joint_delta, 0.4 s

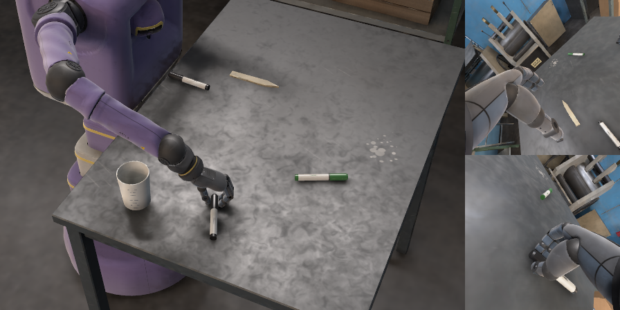R joints -66 128 39 69 132 -28 -31, 607 -448 1016, 4 -8 -100, 91 41 1, 17, tips 17 22 105, 26 55 107, 7 55 107. L joints 131 10 -80 92 -89 100 -98, 414 -12 1355, 0 0 -100, -100 0 0, 83, tips 17 11 104, 26 -92 107, 7 -92 107. Torso joints 404. Camera 1149 -1479 2354, -30 63 -71, 91 42 -1

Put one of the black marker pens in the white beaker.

R509499497504497495504483t501515496i500490496m500494498
